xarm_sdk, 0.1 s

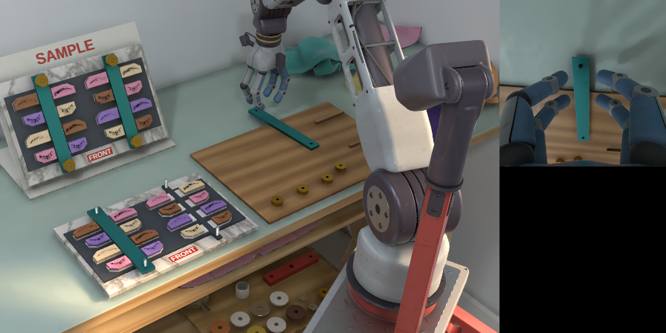R 772 -444 60, 0 0 -100, -33 -94 0, 36, tips 18 -26 146, 18 26 146, -18 26 146, -18 -26 147. Base. Camera 94 1056 1051, 34 -73 -59, -89 -46 5
arm.set_servo_cartesian([772.2, -444.0, 60.0, -179.9, 0.0, -19.2])
arm.set_gripper_position(242)
arm.move_thumb(18.3, -25.9, 146.4)
arm.move_index(18.4, 26.1, 146.4)
arm.move_middle(-18.4, 25.7, 146.1)
arm.move_ring(-18.4, -25.9, 146.6)
base.move(0.0, 0.0, 0.0)

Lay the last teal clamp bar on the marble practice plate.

arm.set_servo_cartesian([771.8, -443.1, 54.0, -179.9, 0.0, -19.1])
arm.set_gripper_position(243)
arm.move_thumb(18.3, -25.1, 146.6)
arm.move_index(18.4, 25.9, 146.3)
arm.move_middle(-18.4, 25.0, 146.0)
arm.move_ring(-18.4, -26.0, 146.6)
base.move(0.1, 0.1, 0.0)
